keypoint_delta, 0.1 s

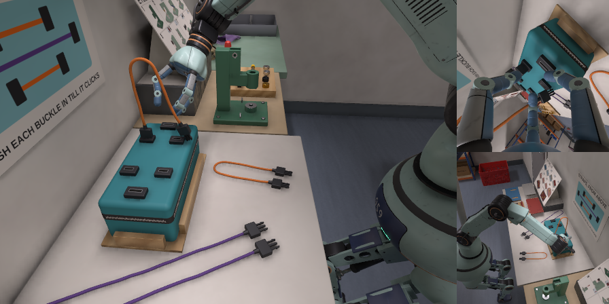R -143 321 607, -43 71 -56, 90 40 -17, 44, tips 0 -30 147, 26 15 147, -26 15 147. Base. Camera 499, 0 61 80, 100 0 0

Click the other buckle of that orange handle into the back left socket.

R545496482468491547448495523i500500500m501501500 B500500500
